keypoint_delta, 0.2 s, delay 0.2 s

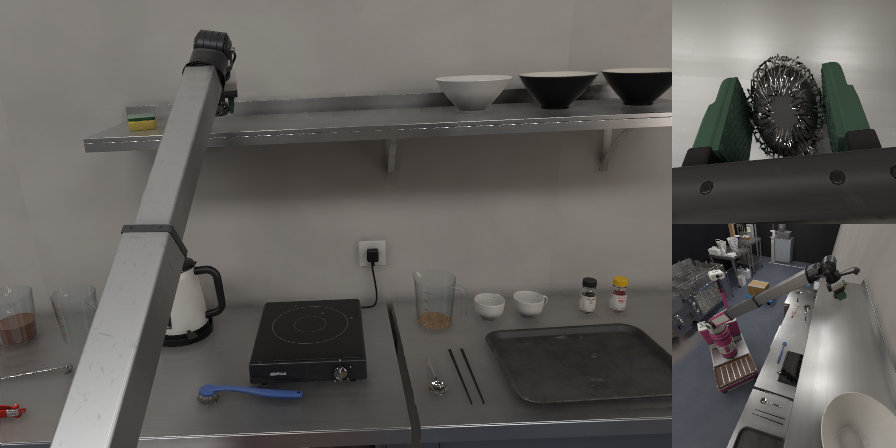R -304 146 1413, -14 77 63, 98 1 21, 49. Camera 804, -1 32 95, 100 4 0

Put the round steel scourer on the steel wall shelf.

R499509500505499502497498500
